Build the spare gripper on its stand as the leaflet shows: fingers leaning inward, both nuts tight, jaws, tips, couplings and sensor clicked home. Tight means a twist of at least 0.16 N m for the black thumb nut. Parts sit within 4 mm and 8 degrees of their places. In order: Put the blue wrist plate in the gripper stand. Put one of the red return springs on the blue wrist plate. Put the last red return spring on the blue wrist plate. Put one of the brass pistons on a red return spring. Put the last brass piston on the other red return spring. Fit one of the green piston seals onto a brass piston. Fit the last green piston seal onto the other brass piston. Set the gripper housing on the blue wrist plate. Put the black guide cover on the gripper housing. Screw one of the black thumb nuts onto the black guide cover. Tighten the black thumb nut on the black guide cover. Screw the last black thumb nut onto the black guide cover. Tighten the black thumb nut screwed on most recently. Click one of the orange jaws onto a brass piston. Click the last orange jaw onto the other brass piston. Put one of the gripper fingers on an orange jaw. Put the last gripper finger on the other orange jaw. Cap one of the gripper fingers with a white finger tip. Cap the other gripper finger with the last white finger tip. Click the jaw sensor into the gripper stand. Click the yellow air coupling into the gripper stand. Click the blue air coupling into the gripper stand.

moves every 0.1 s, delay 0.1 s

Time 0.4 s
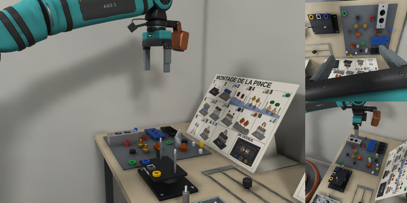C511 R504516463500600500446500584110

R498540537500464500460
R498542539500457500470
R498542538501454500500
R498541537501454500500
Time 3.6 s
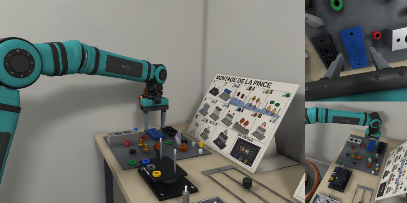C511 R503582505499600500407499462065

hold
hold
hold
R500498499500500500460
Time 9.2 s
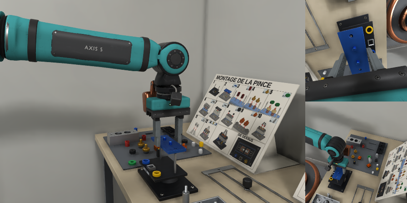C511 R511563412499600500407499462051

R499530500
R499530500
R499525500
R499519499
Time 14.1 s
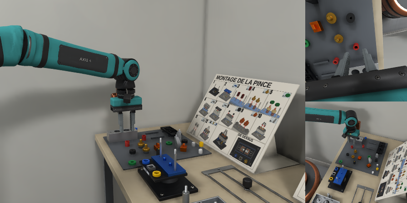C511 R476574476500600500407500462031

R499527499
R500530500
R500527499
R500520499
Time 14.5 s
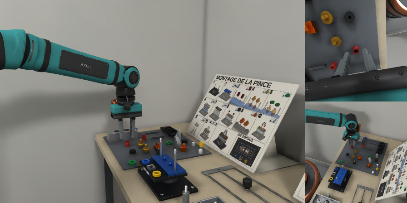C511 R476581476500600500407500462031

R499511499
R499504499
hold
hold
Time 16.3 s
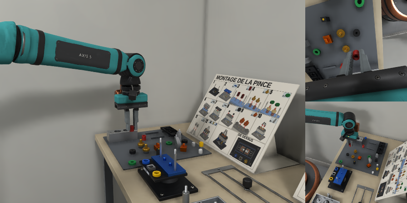C511 R483567465500600501407500462016

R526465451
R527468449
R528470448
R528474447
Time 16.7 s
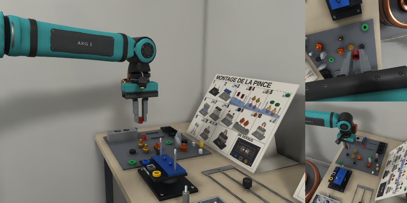C511 R491557450500600501407500462016

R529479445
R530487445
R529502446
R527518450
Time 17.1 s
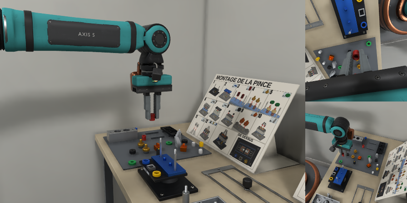C511 R502549430500600501407500462016

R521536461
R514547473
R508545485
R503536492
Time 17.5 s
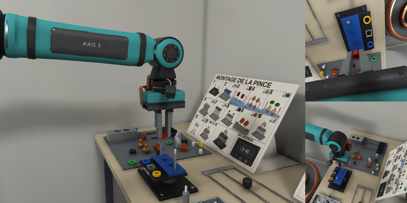C511 R509561417499600500407500462016

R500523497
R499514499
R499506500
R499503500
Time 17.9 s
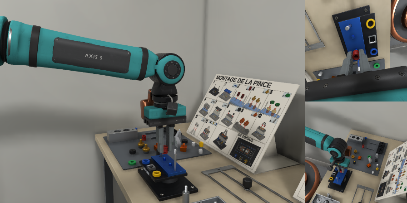C511 R509570416500600500407500462016

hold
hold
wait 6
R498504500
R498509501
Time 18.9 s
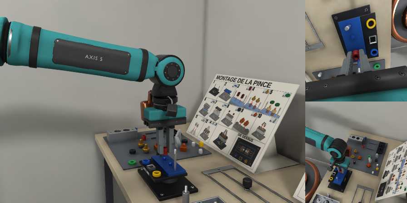C511 R509570416500600500407500462016

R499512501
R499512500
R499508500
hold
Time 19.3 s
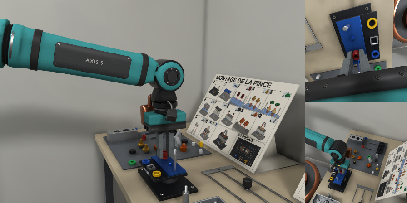C511 R509574416500600500407500462016

hold
hold
R499499499500500500515
R499499499500500500509
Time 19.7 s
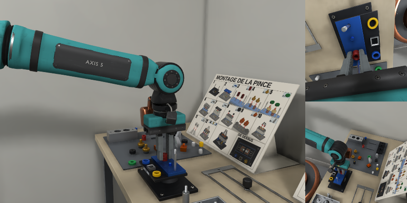C511 R509575416500600500407500462017

hold
R499499500
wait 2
R499487500
R499474501
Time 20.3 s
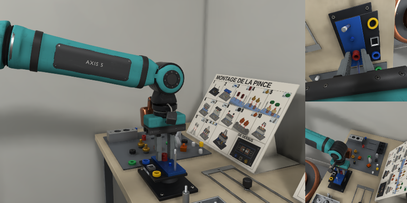C511 R509575416500600500407500462025

R498457504
R497447510
R494446523
R491452536
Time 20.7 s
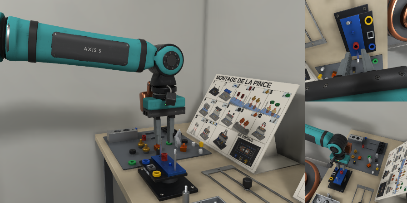C511 R509561418500600500407500462025

R488468550
R486483558
R484498562
R484508563
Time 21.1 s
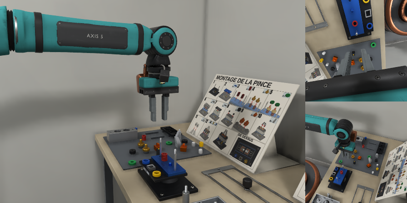C511 R505551435500600500407500462025

R484516563
R485521562
R485524561
R485525561
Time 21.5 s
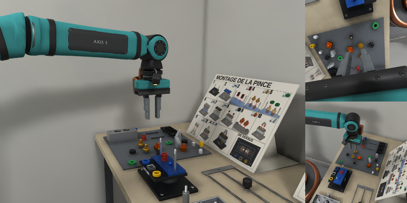C511 R500556456500600499407500462025

R485525561
R485525560
R485526559
R486526556
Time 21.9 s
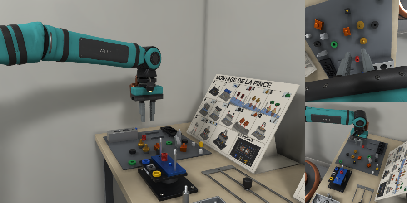C511 R496564475500600499407500462025

R488524545
R492521532
R495514517
hold
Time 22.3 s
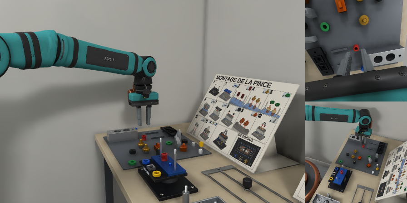C511 R492573492500600499407500462025

hold
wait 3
R500499498
hold
hold
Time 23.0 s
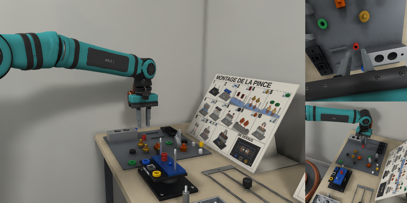C511 R492574493500600500407500462025

hold
R500507498
R500517498
R500527499
R500530499
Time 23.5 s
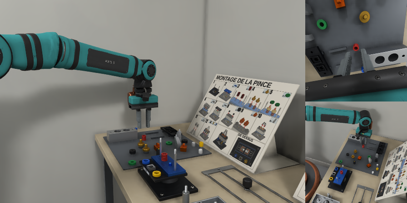C511 R492577493500600500407500462025

R500526499
R500519499
R500511499
hold
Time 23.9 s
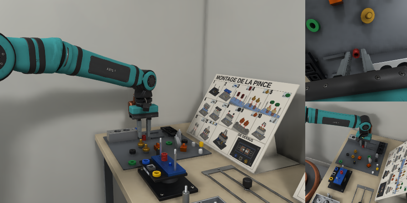C511 R492586493500600500407500462025

hold
hold
R499498498500500500475
hold
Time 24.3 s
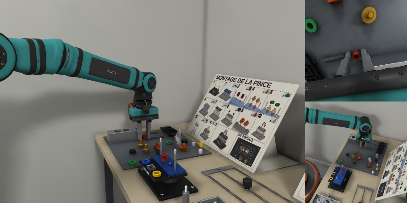C511 R492588493500600500407500462025

hold
hold
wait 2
R500488497
R501477493
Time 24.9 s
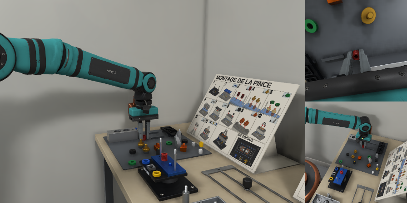C511 R492588493500600500407500462016

R505464480
R508459466
R512460452
R513464443
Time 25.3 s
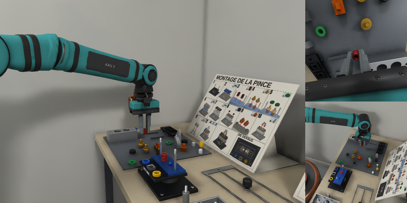C511 R493578488500600500407500462016

R515471438
R515475436
R515478435
R515479435
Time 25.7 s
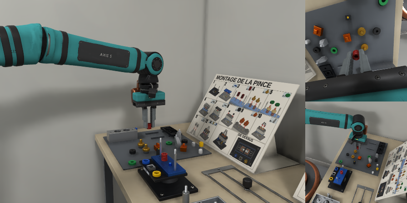C511 R498567468500600501407500462016

R516480434
R516481434
R516483434
R516486434
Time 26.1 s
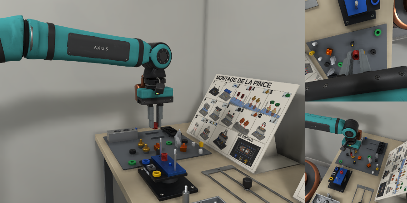C511 R504561445500600501407500462016

R516491433
R516498433
R515511437
R513523445
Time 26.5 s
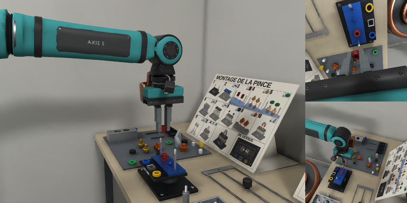C511 R508557426500600501407500462016

R508530461
R505530477
R501523491
R500514497
